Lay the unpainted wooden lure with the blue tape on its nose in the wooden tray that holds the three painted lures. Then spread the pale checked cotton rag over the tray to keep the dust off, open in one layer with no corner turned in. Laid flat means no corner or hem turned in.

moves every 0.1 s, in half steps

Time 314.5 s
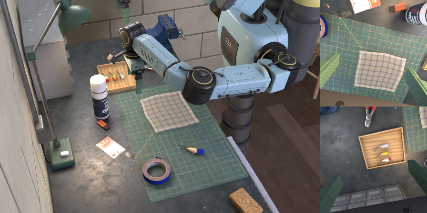C543 R465724639500600500530500405110e519685687 L481740539501600500469501595110e535700490

R500500500500500500460
R509506484500502500460 L505500482e507492484
R526514461500506500460 L514500455500498500500e522480457
R541520436500510500469 L524500429
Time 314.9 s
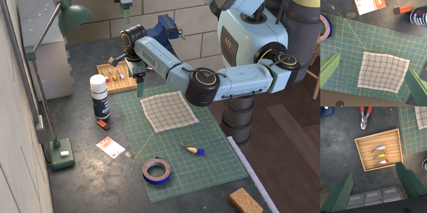C543 R468726633500600500527500404065e518685687 L483740532501600500468501595110e537698485

R550524419500512500500 L530500412500496500500
R554526413500512500500 L531500404500496500500
R554528415500514498500e478482467 L531500402500496500500
R554528415498514498500e476480459 L533500402500496500500
